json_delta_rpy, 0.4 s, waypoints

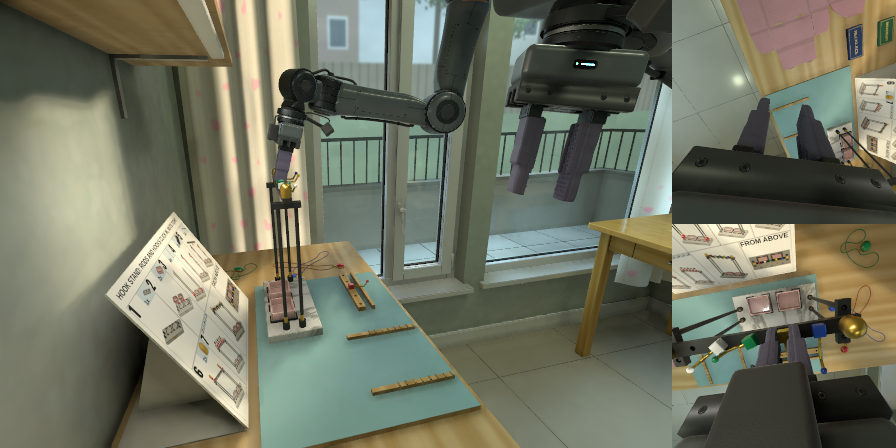R 498 -315 342, 25 -3 -97, -10 -99 0, 13. L 342 244 403, 16 0 -99, 81 -57 13, 34. Base. Camera 654 490 472, -33 -90 -30, -94 35 -2

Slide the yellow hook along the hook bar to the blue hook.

{"right": {"position": {"x": 0.2, "y": 1.3, "z": -1.1}, "rotation": {"roll": 0.0, "pitch": 0.3, "yaw": -0.4}, "grip": 0.30}, "left": {"position": {"x": 0.2, "y": 0.5, "z": 0.5}}, "base": {"forward": 0.0, "left": 0.1, "turn_left": 0.0}}
